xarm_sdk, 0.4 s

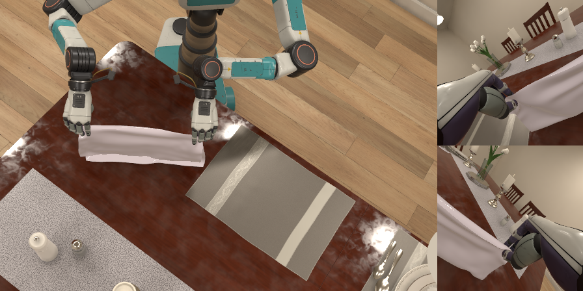R 517 -451 163, 26 -5 -96, 95 -17 26, 0, tips 14 36 122, 21 51 120, 3 49 124, -13 48 120, -28 50 106. L 578 -127 172, 26 -4 -97, -95 17 -26, 0, tips 18 -45 121, 21 -61 122, 4 -50 124, -12 -49 119, -28 -52 107. Camera 1191 -333 1557, -38 18 -91, 17 98 12
right.set_servo_cartesian([516.9, -451.4, 162.9, 164.7, 0.2, 80.0])
right.set_gripper_position(0)
right.move_thumb(14.4, 36.4, 122.2)
right.move_index(21.3, 51.4, 120.1)
right.move_middle(3.4, 49.5, 124.0)
right.move_ring(-13.0, 48.0, 119.8)
right.move_little(-27.8, 50.2, 106.0)
left.set_servo_cartesian([578.1, -126.8, 171.5, -165.0, 0.1, -100.1])
left.set_gripper_position(0)
left.move_thumb(17.8, -45.5, 121.3)
left.move_index(21.3, -60.6, 122.3)
left.move_middle(3.8, -49.8, 124.3)
left.move_ring(-12.3, -49.3, 119.4)
left.move_little(-27.9, -51.6, 106.6)

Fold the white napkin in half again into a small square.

right.set_servo_cartesian([521.7, -452.1, 169.9, 164.7, 0.2, 80.0])
right.move_thumb(16.1, 49.2, 117.2)
right.move_index(20.8, 46.8, 118.5)
right.move_middle(3.9, 44.2, 121.0)
right.move_ring(-13.0, 48.5, 119.8)
left.set_servo_cartesian([580.0, -126.6, 174.5, -165.0, 0.1, -100.1])
left.move_thumb(16.2, -54.5, 117.7)
left.move_index(20.8, -57.7, 121.8)
left.move_middle(4.7, -44.5, 121.9)
left.move_little(-27.9, -51.7, 106.8)
